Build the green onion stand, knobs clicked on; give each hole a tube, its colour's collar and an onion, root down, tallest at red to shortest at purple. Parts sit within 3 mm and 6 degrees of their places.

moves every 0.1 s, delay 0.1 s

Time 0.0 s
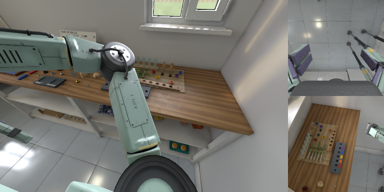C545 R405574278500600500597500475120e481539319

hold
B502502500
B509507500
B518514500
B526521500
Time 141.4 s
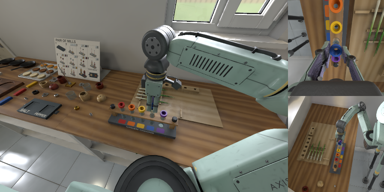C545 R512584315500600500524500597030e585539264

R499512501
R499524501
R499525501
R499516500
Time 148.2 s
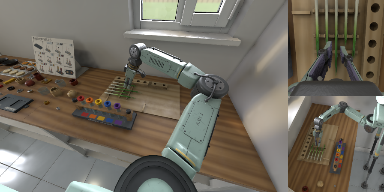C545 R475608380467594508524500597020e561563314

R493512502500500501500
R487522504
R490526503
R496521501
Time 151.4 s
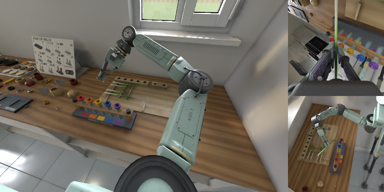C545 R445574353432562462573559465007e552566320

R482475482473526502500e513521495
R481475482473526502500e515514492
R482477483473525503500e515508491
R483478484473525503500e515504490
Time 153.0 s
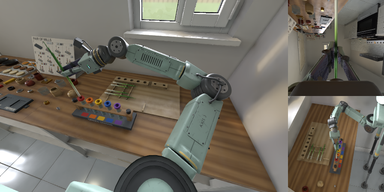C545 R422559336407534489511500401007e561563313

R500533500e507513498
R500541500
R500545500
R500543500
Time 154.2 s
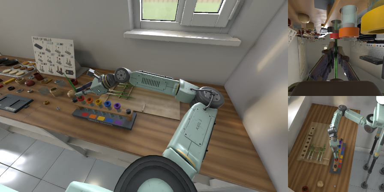C545 R422586336407534490511500401007e564576313

R500500500500500500500
hold
hold
hold
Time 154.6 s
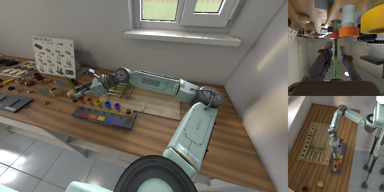C545 R422586336407534490511500401020e564576313

R510498501
R528493503
R539494507502498500500e523515480
R539501512506495500500
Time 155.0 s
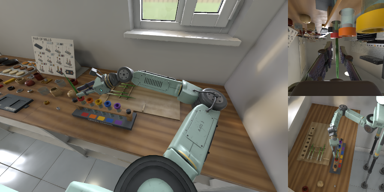C545 R429584337407534490511500401020e570580308

R529507514512488499500
R518508511519480498500
R513507508524475498500
R511507506526474498500e479507518
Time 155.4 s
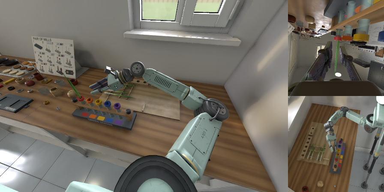C545 R441587342410539479531520407020e568590310

R512507507527473498500e479498518
R513507508527474497500
R514507508526475497500
R514508509526474498500
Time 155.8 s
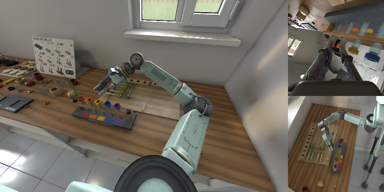C545 R446590345423553464562550440020e560589316

R515509510526474498500
R516510511527474498500e488488509
R516509511527474497500
R516509511526474497500
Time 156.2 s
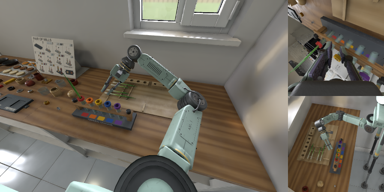C545 R453594350439569462577562489020e554585320

R516509512526475498500
R515509511526475498500
R514508510526474498500e502490500
R513508510527474498500e504491499
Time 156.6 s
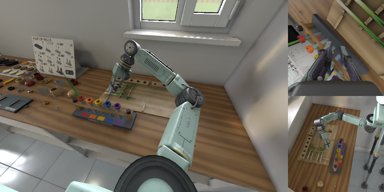C545 R460597354454584471573554542020e553582321

R513508510526475498500
R512507510526475498500
R510507509526474498500
R509507508526474498500
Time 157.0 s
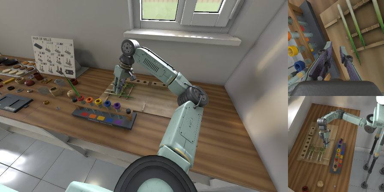C545 R465600359464593491550527582020e556582319

R511511510522479498500e514506490
R515518514515486499500
R514518513508492499500
R507510507
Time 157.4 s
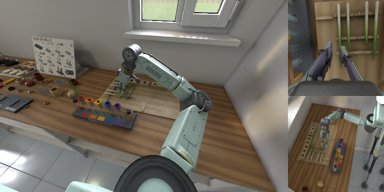C545 R470607364466594508526501597020e561587315

hold
hold
hold
R492512501
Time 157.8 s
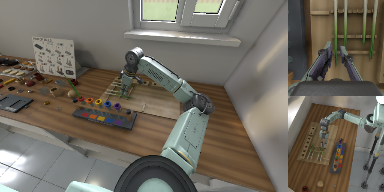C545 R471608365467594508524500597020e561587315

R486524503
R488526502
R496521501
R500511500
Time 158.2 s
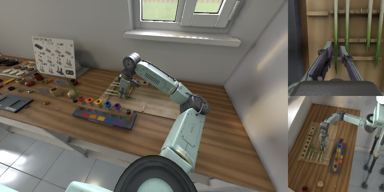C545 R467617365467594508524500597020e559592316

R500504500
hold
R500500500500500500489
hold
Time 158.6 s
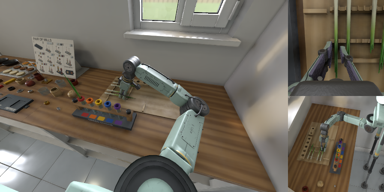C545 R467619366467594508525500597020e559593316

hold
hold
hold
R500500499500500500497
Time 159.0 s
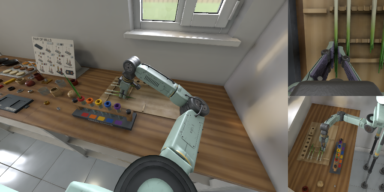C545 R467619366467594508525500597009e559593316

hold
R500500500
hold
hold
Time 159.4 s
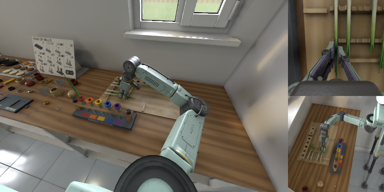C545 R467619365467594508525500597007e559593316

hold
R500485500e500489502
R499471499e497480505
R496465495495505500500e494476507
R493468491489511501500
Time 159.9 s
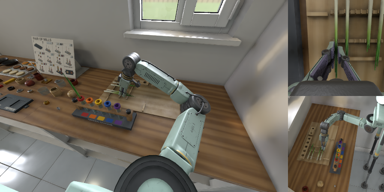C545 R467610365467594508525501597007e558586318

R492474489482518502500
R492478488477523502500
R491479488474525502500
R490479487474525502500e492490507
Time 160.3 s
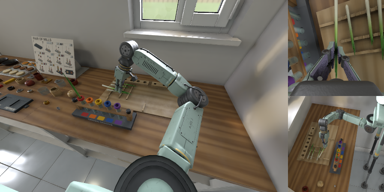C545 R463599360464593491551527582007e553580321

R489477486474525502500e493490504
R489476486474525502500e496494502
R489476486474525502500e498497501
R489477486475525502500e503498498
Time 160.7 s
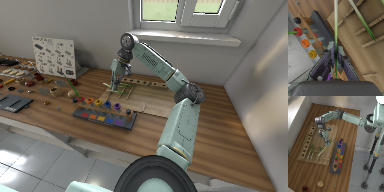C545 R459590354455584471573553542007e551578322

R489476486475525502500e506499497
R489476486474526502500e510501494
R489476486474525503500e511501494
R489477486474525503500e513502492
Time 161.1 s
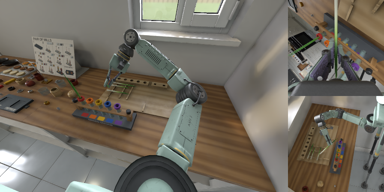C545 R454580348440570462578562491007e554578320

R488475487474525502500e515500490
R489475487474526502500e518499488
R489475487474526503500e519497486
R489477487474525503500e520495484
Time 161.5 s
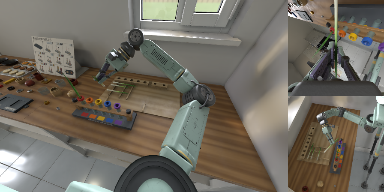C545 R449569342424554464563551442007e562576315

R489478488474525502500e520494483
R489478489474525502500e516499486
R489481489474525503500
R488485491475524503500
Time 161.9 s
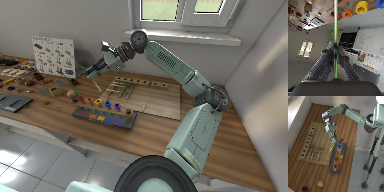C545 R444559338411540477534523409007e569573309

R481490490481518502500
R474496489488512501500
R481499493
hold
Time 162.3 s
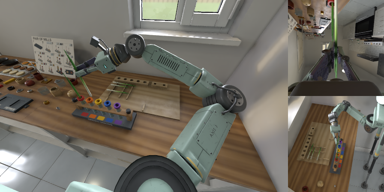C545 R436555333407534490511500401007e571564305

R500500500
R500501500500500500500
hold
R500501500
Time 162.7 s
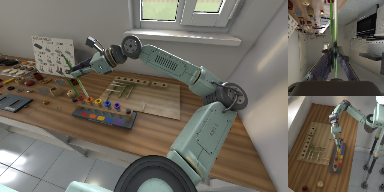C545 R435555333407534490510500401007e571565305

R500506500
R500512499
R500519498
R500524499
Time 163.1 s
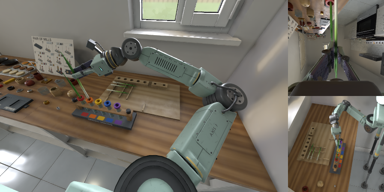C545 R435559333407534490511500401007e571567305

R500533500
R500541500e506519497
R501545501e506520496
R501543500
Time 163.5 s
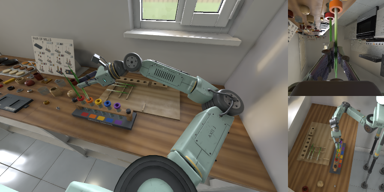C545 R435574332406534490511500401007e574576304

R500532500
R500519500
R500509500
hold
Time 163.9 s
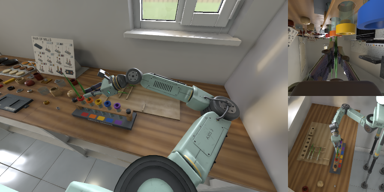C545 R435586333406534490511500401007e574581304

hold
hold
R500500500500500500513
hold
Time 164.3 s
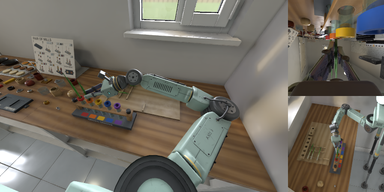C545 R435586333407534490511500401007e574581304

hold
hold
hold
hold
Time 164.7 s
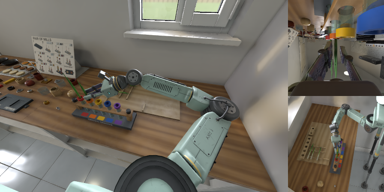C545 R435586333406534490511500401020e574581304

R510497501
R527493503
R537494511501499500500
R536501524503497500500
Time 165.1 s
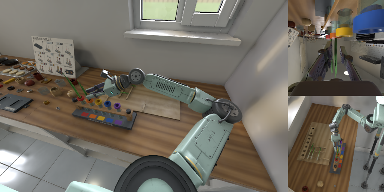C545 R442584334407534490510501401020e579585298

R525506528509490499500e493520506
R517508524518481498500e485516517
R511507518525475498500e477511525
R509507517527474498500e475503527
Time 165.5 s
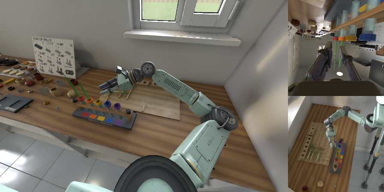C545 R453587344410538480529518406020e573592303

R510507519528473498500
R511507520528473498500
R512507521528473497500
R513509523528473497500
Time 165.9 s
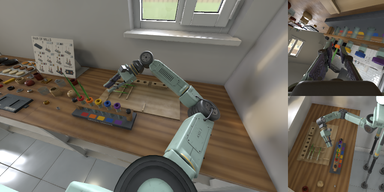C545 R457589352422552465561550438020e562590314

R513509524527473497500e476482519
R514510526528472497500
R514510527528473497500
R514510528528473498500
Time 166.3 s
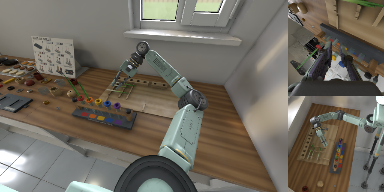C545 R463593362439569461578562489020e553584321

R513509527528473498500e485485509
R513509526528473497500e489484506
R513509525528473497500
R511509524528474497500
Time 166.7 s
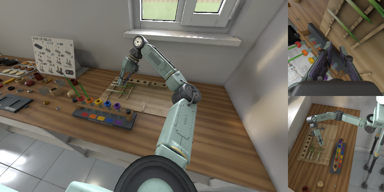C545 R469597373455584471573554543020e547579324

R511508523528474498500
R510507521528473498500e507497497
R509507520528474498500e511499494
R508507518528474498500e514503493
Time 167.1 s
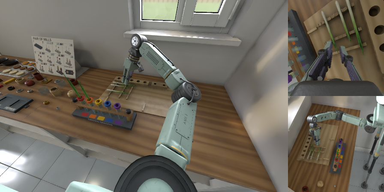C545 R474601383465593492548525584020e550579323

R509511521522479498500
R511516528512488499500
R510519526505495499500
R505510514
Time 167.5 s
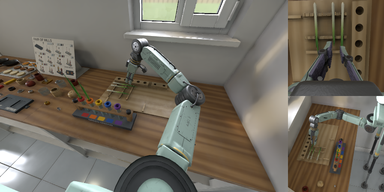C545 R478607393467594508525501597020e551582322

hold
hold
hold
hold
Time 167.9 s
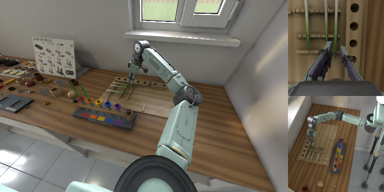C545 R479609395467594509524500597020e551583322

R492511501500502500500
R485523502500503500500
R488526501
R496521501e501509499
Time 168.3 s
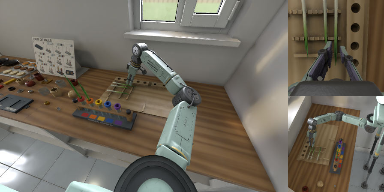C545 R475615395467594509527500596020e549587323

R500512500
hold
hold
R500500500500500500489
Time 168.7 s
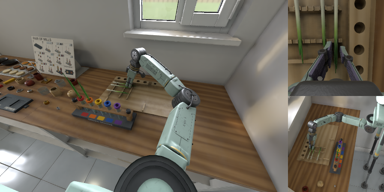C545 R475618395467594509527500596020e550587323

R500500500
hold
hold
R500500500500500500497
